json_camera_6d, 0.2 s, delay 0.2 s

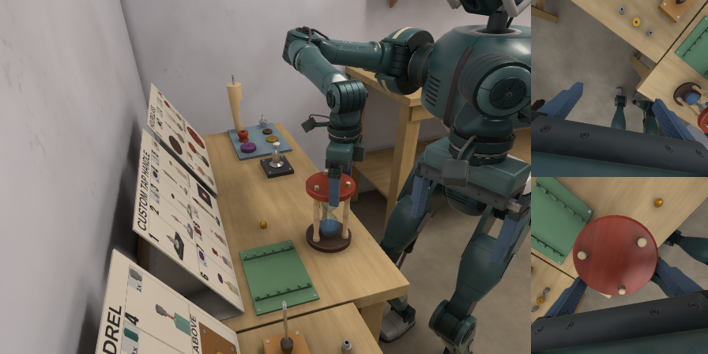R 170 21 795, 6 85 52, 40 -50 77, 110. L 272 74 503, 7 86 51, -57 -39 72, 110. Base. Camera 1423, -7 -85 -52
{"right": {"position": [0.170, 0.021, 0.795], "rotation": [-0.913, -0.164, 0.372, 0.403, -0.499, 0.768], "gripper": 0.110}, "left": {"position": [0.272, 0.074, 0.503], "rotation": [-0.821, 0.339, -0.459, -0.567, -0.392, 0.725], "gripper": 0.110}, "base": [0.000, 0.000, 0.000]}

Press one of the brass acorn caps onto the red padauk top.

{"right": {"position": [0.171, 0.018, 0.792], "rotation": [-0.914, -0.165, 0.372, 0.402, -0.498, 0.768], "gripper": 0.110}, "left": {"position": [0.272, 0.074, 0.503], "rotation": [-0.821, 0.339, -0.459, -0.567, -0.392, 0.725], "gripper": 0.110}, "base": [0.000, 0.000, 0.000]}
